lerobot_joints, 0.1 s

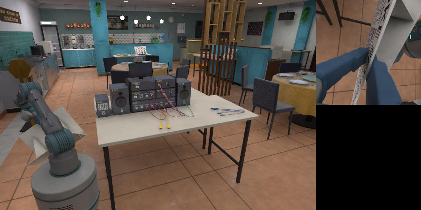R joints -36 48 72 -19 88 -47, 537 264 810, -17 -53 -83, -99 7 16, 2. Torso joints 7. Base. Camera -991 -344 1511, 91 -19 -36, -21 -98 -1
{"j1.pos": -35.8, "j2.pos": 48.4, "j3.pos": 71.8, "j4.pos": -19.4, "j5.pos": 88.1, "j6.pos": -47.2, "grip.pos": 2, "t1.pos": 7.3, "forward.pos": 0.0, "left.pos": 0.0, "turn_left.pos": 0.0}

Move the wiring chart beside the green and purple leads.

{"j1.pos": -36.2, "j2.pos": 46.3, "j3.pos": 70.6, "j4.pos": -19.6, "j5.pos": 91.7, "j6.pos": -48.2, "grip.pos": 0, "t1.pos": 7.3, "forward.pos": 0.0, "left.pos": 0.0, "turn_left.pos": 0.0}
